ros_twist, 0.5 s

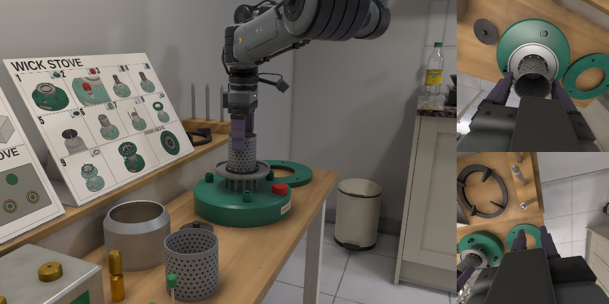R 469 -291 259, 14 1 -99, 7 -100 0, 32. L 285 31 169, 0 0 -100, 24 -97 0, 80. Base. Camera -135 834 400, 48 -83 -27, -87 -50 0

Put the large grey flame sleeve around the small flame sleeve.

right_twist: {linear: {x: 0.000, y: 0.000, z: 0.000}, angular: {x: 0.00, y: 0.00, z: 0.00}}
right_gripper: {position: 0.032}
left_twist: {linear: {x: -0.009, y: 0.033, z: 0.098}, angular: {x: 0.00, y: 0.00, z: 0.09}}
left_gripper: {position: 0.094}
cmd_vel: {linear: {x: 0.000, y: 0.000}, angular: {z: 0.000}}
